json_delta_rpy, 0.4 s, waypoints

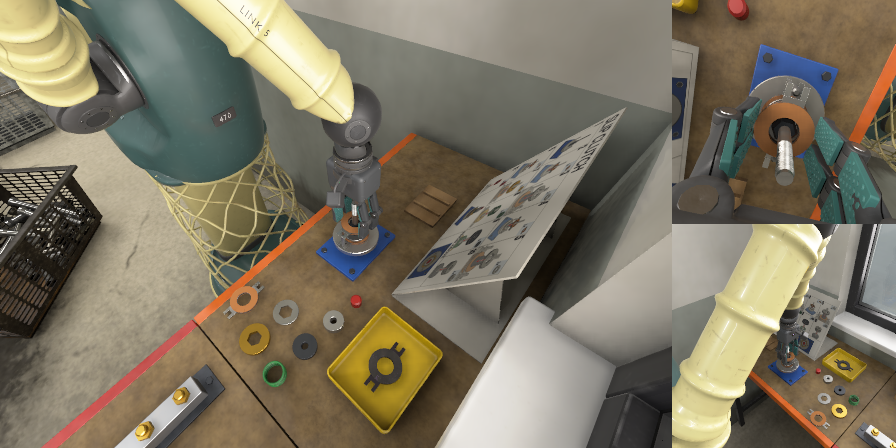R 601 22 103, 0 0 -100, -100 -3 0, 55. Base. Camera 874 -261 588, -47 40 -79, 71 70 -7

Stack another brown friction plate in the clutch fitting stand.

{"arm": {"position": {"x": 0.1, "y": -0.1, "z": -4.6}, "rotation": {"roll": 0.0, "pitch": -0.1, "yaw": 0.0}, "grip": 0.44}}
